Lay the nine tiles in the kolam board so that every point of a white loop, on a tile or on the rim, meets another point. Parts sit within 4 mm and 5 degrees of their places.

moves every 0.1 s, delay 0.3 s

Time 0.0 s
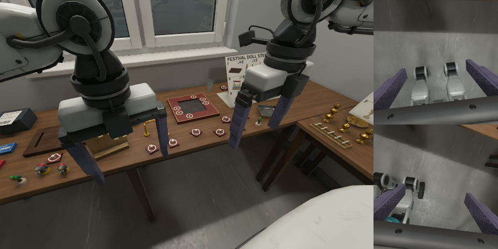C541 R542568319500600500588500547128e613508295 L471573300500600500588500548128e408520260 E471541

hold
B503500495
B512500483
B524499467
R500501502 L500501502 B534498452
R501501501 B542498442
L501500501 B546498435
B547497433
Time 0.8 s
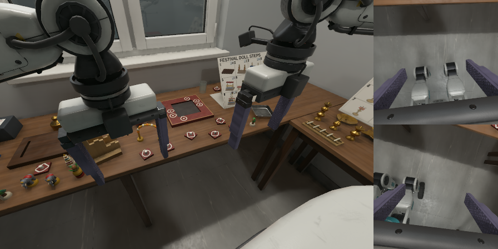C541 R542568319500600500588500547128e612508296 L471573300500600500588500548128e408520257 E471541

B545497436
B540498444
B532499454
B522499468
B510499485
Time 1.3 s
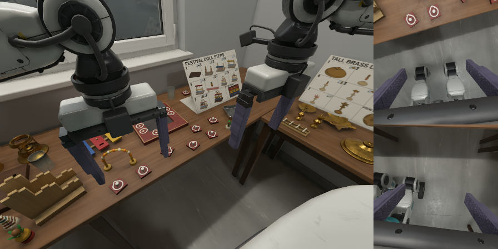C541 R542568318500600500588500547128e613508295 L471573300500600500588501548128e409520256 E471541

R499499500 L500500498
R499499499
hold
L500500501
hold
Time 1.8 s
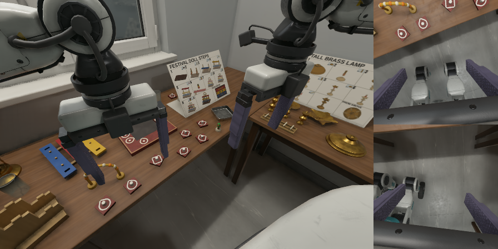C541 R542568319500600500588500547128e613508295 L471573300499600500588501548128e409520261 E471541

hold
hold
E511501
E536503
E569507
E601510
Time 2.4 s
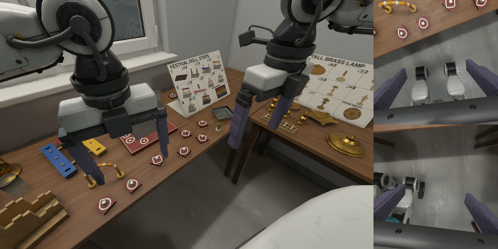C541 R542568319500600500588500547128e613508295 L471573300500600500588500548128e409520261 E471541

E624512
E634512
E628512
E608510
E576507
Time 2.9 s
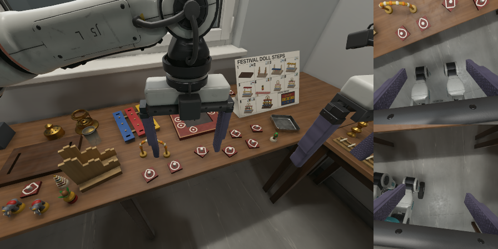C544 R582567284500600500600500495128e630507228 L511572305500600500600500496128e437519303 E502544

hold
hold
hold
hold
hold
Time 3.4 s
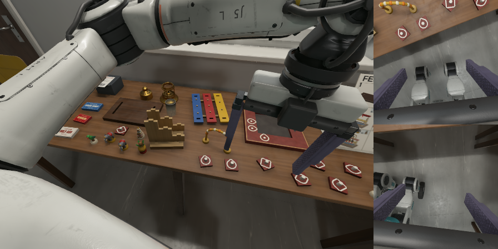C546 R596566248500600500590500457128e619506177 L539571295500600500590500457128e471518322 E525546

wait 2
L495501505500500500460
L488501511500499500460
L481501518500499500460e476499508
L475500523500499500500e467493508
L470500528500499500460e462494508
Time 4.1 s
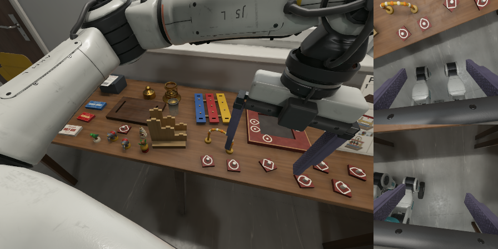C546 R597566247500600500590500456128e618506176 L538571296500600500590500456128e471518323 E526546

L466501532500499500460
L464501534500498501467
L464500534
L464500533500499501500
L464500533500499500500
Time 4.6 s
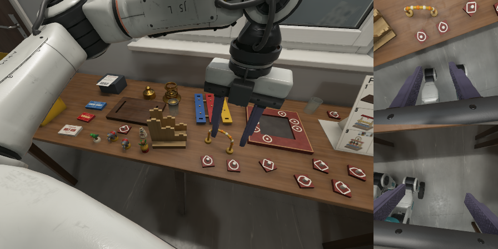C546 R597566247500600500590500456128e619506176 L523572311500600500591500458047e452518327 E526546

L465500533500498500500
L464501533
L463501532501498501500e469504494
L462501530e469502492
L461501528500499501500
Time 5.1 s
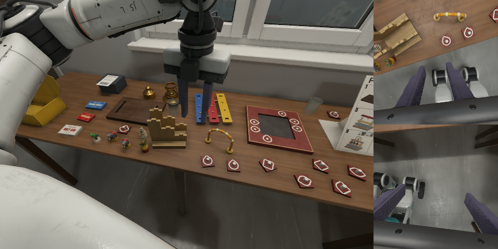C546 R597566247500600500590500456128e619506176 L503572329500600500592500461045e431522328 E526546

L460501526500498500500
L458502524
L456502522500499501500
L456502521500498501500
L456501520
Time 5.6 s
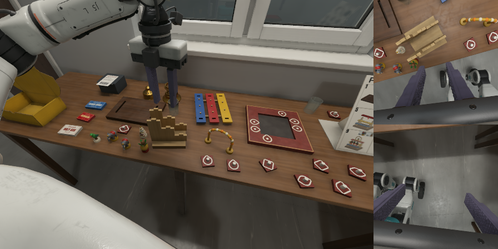C546 R597566247500600500590500456128e619506176 L479573347500600500593500464045e410526322 E526546

L455501519501498501500
L455500519
L456501519500499500500
L456502519500498500500e484500487
L456504519
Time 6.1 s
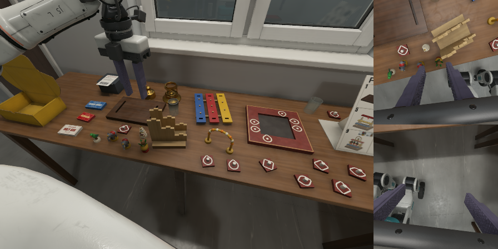C546 R597566247500600500590500456128e619506176 L456573357500600500594500467045e399529316 E526546

L458508519501499501500
L461518517500498501500
L466527515
L476537510501499501500
L487544506501498501500
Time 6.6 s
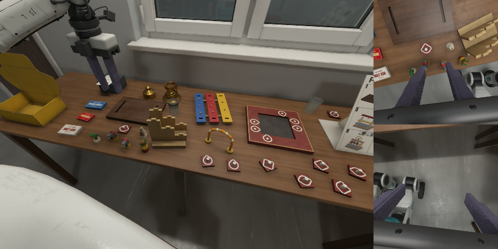C546 R597566247500600500590500456128e618506176 L432576367500600500595500469045e390530310 E526546

L494542502
L497537501501499500500
L499528500
L500519500500499500500
L500510500
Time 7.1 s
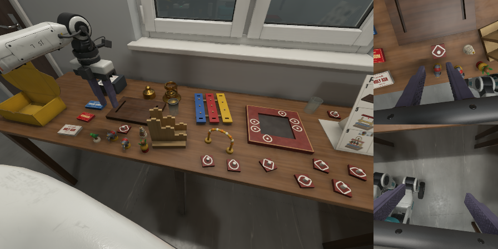C546 R597566247500600500590500456128e618506176 L423597371499600500596501472045e387535306 E526546

hold
hold
hold
hold
L505516502500499499500
L510533504501498499500
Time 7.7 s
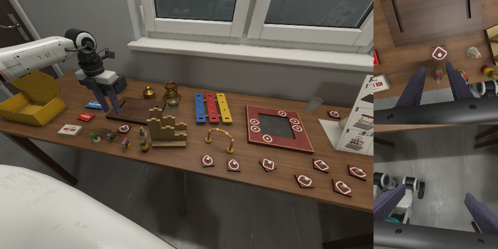C546 R597566247500600500590500456128e618506176 L423604371499600500596501473045e386537306 E526546

L511540504501498500500
L510536503500498500500
L506522502500498500500
hold
hold
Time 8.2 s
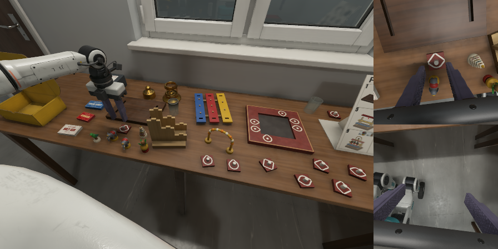C546 R597566247500600500590500456128e618506176 L426618373500600500597500475045e388539308 E526546

hold
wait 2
L499504500500500500485
L498508499
L497514498
L496517498
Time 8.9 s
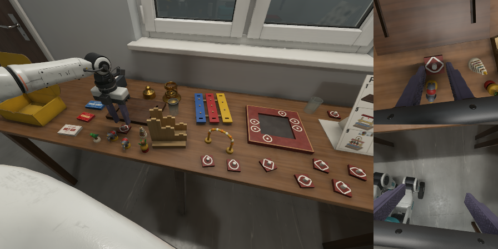C546 R597566247500600500590500456128e618506176 L428622373500600500597500476045e390541309 E526546

L498516499
L499511500
L500506500
hold
hold
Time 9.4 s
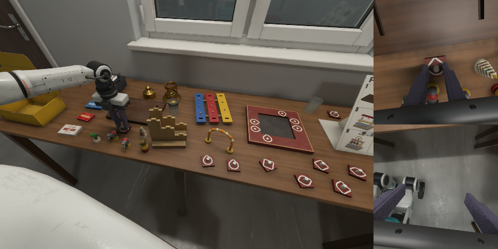C546 R597566247500600500590500456128e619506176 L426629372500600500597500476030e390543309 E526546

hold
L500499500500500500494
hold
L500500500
hold
L500500500500500500494
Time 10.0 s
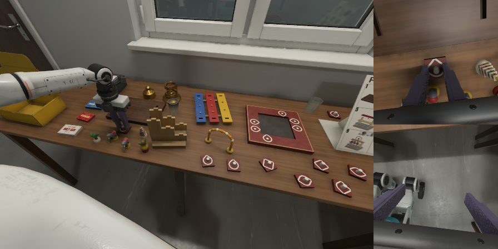C546 R597566247500600500590500456128e618506176 L426630372500600500597500476030e390543309 E526546

hold
L500500500500500500494
hold
L500500500500500500496
hold
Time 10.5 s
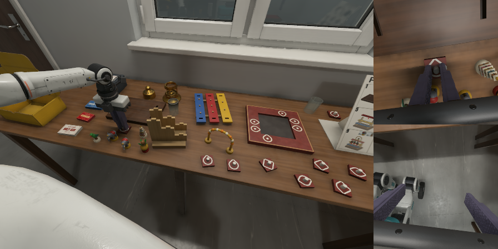C546 R597566247500600500590500456128e618506176 L426630372500600500597500476012e390543309 E526546

L500500500500500500497
L500500500500500500497
L500500500500500500497
L500500500500500500497
L500500500500500500504
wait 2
R500498500e500497500 L500498500e500495500
R500491500e500491500 L500491500e500489500
R500483500e500484500 L500483500e500483500
R500477500e499479500 L500477500e499480499
R500476500e499478500 L500476500e499480499
R500479500e500479500 L500478500e499480499
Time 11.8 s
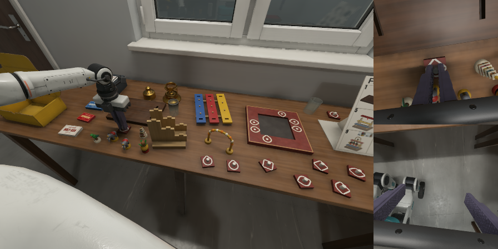C546 R597565247500600500590500456128e618506176 L426630372500600500597500476011e390543309 E526546

R500482500e501480500 L500482500e500479500
R500488500e502485500 L500488500e501482501
R500496500e501493500
L500500500
hold
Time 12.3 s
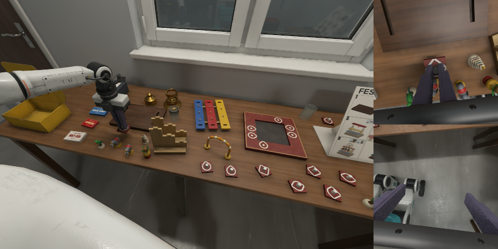C546 R597565247500600500590500456128e618505176 L426629372500600500597500476011e390543309 E526546

hold
hold
L500492500
L500483500500501500500
L500474499
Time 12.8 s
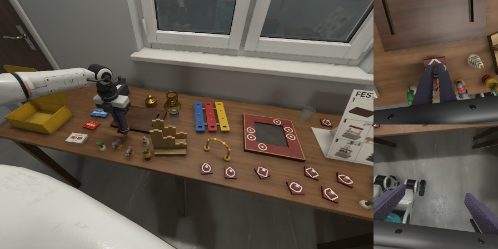C546 R597566247500600500590500456128e619506176 L426631372500600500597500476011e390543309 E526546

L501466498500501500500
L501459498500502500500
L502454498500502500500
L507454495499502500500
L514457491499502500500
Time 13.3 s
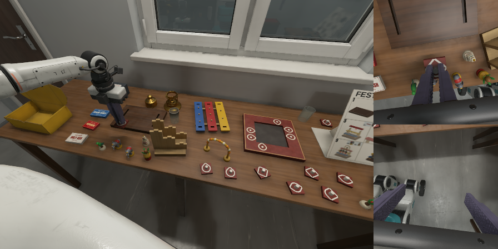C546 R597566247500600500590500456128e619506176 L426617372500600501597500475011e388540308 E526546

L525465486499502500500
L534474482500502500500
L540485480500502500500
L543493478499502500500
L543498478499502500500e514496512
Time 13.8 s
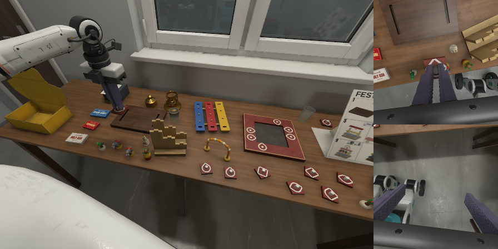C546 R597566247500600500590500456128e619506176 L437594366500600501596501470011e388535308 E526546

L543500478499502500500e516495513
L543500478500502499500
L543500478500503499500
L544500479
L544501479499502500500
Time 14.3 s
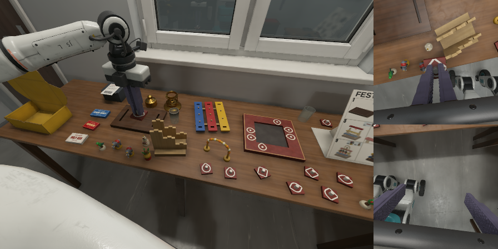C546 R597566247500600500590500456128e619506176 L458592355499600501594501467011e395534313 E526546

L544501480499502500500
L545500481500502499500
L545501482500502499500e534495514
L545502483500502499500
L546502484500502499500
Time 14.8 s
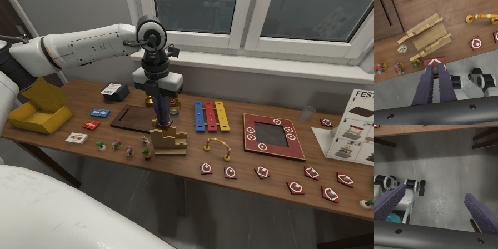C546 R597566247500600500590500456128e618506176 L485592342499600500593501463011e413534324 E526546

L546502485500502500500
L546502485500502500500
L545502485500502499500
L540502487500502499500
L535501490500502499500
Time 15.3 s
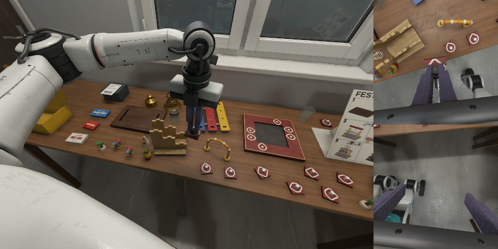C546 R597566247500600500590500456128e619506176 L508593334499600500592501460011e431533329 E526546

L527501492
L518501494501501499500
L509501497
L502500500500500500500
hold
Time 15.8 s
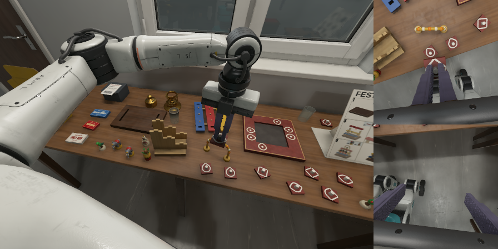C546 R597566247500600500590500456128e618506176 L527594327499600500590501457011e451533330 E526546

L500500500
hold
B500500495
B502500486
B504500475
L501500500 B506500465
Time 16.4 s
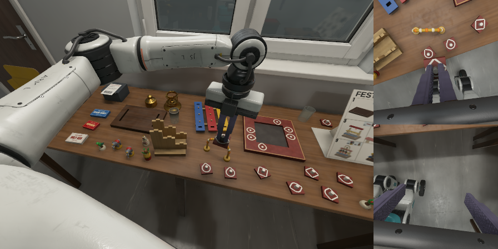C546 R597566247500600500590500456128e618506175 L528595327500600501590501457011e454533329 E526546

R501500499 B507500456
B508499448
B509499441
L501500499 B510499435
B511500429
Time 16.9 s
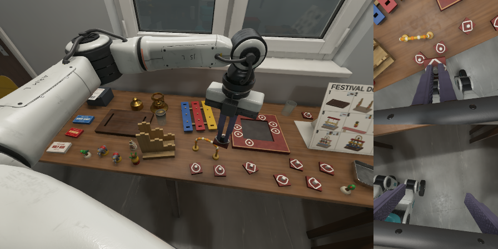C546 R597566247500600500590500456128e619506176 L528595327500600500590500457011e453533329 E526546

B511500425
R500500499 B511499423
L501499500 B512499423
B512499423
B512499424
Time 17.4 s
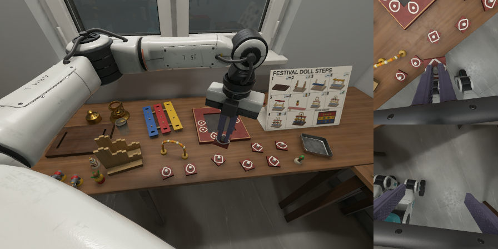C546 R597566247500600500590500456128e619506176 L529595327499600500590501457011e454533329 E526546

B511499427
B510499432
L499500500 B510499438
B509500444
B507500452
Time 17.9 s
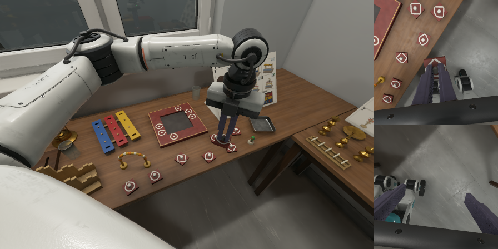C546 R597566247500600500590500456128e618507173 L529594327499600500590501457011e457533331 E526546

R499500501 B506500460
B505500470
L499500500 B503500480
B501500490
L499499500 B504500497
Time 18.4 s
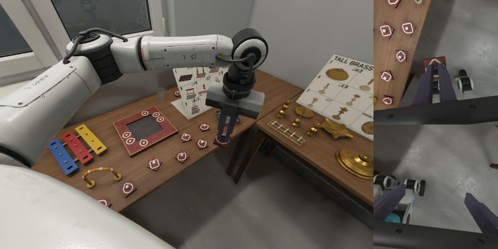C546 R597566247500600500590500456128e619506176 L529595327499600501590501457011e454533329 E526546

B515500500
B529500501
B542500500
B552500500
B557500500
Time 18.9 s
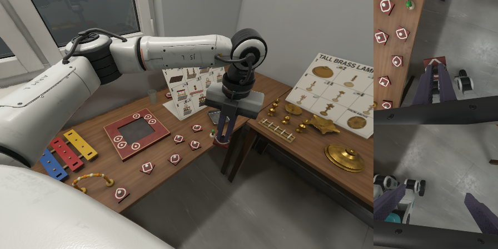C546 R597566247500600500590500456128e620506179 L529594327500600501590501457011e454533332 E526546

B558500500
R500500501 B556500500
B550500500
B540500501
B528500501
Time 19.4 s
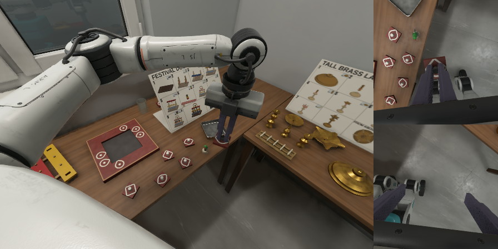C546 R597566247500600500590500456128e618506176 L528594327500600500590501457011e453533329 E526546

B514500500
B503500502
B499500508
B501500517
B504500527
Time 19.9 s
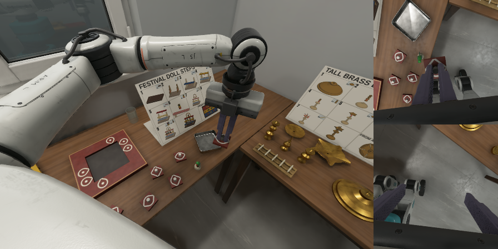C546 R596566247500600500590500456128e618506176 L528595327499600500590501457011e453533329 E526546

L499501502 B506500535
B507500542
R499500500 B507500549
B508501556
R500500501 B509501562
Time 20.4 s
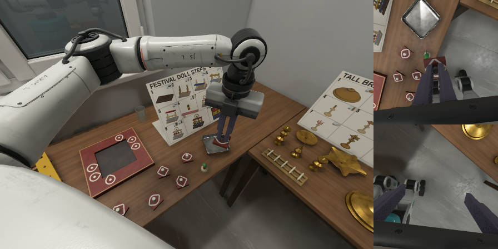C546 R597566247500600500590500456128e618506176 L528594327500600501590501457011e453533329 E526546

B510500568
L499500500 B510500572
R500500500 B510501575
B511501577
B511501579
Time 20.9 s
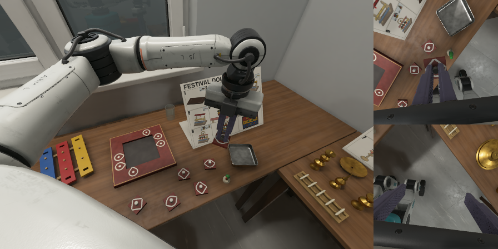C546 R597566248500600500590500456128e620505180 L528595327500600501590500457011e450533329 E526546

B511501580
B511501580
B511501579
B510501577
B510501573
